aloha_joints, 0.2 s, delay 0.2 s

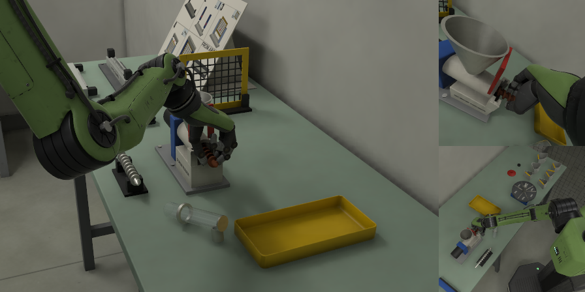R joints -4 30 100 -71 57, 448 -393 86, 2 1 -100, 67 -74 1, 15, tips 15 31 124, 24 61 125, 7 61 125, -10 41 58. Torso joints 887. Camera -498 -746 615, 84 30 -45, 34 -94 1
[-0.073, 0.519, 1.745, -1.245, 0.991, 0.15, 0.015, 0.031, 0.124, 0.024, 0.061, 0.125, 0.007, 0.061, 0.125, -0.010, 0.041, 0.058, 0.887]

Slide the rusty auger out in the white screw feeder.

[-0.152, 0.575, 1.782, -1.198, 1.052, 0.00, 0.018, 0.051, 0.117, 0.022, 0.051, 0.122, 0.006, 0.050, 0.121, -0.010, 0.042, 0.056, 0.887]
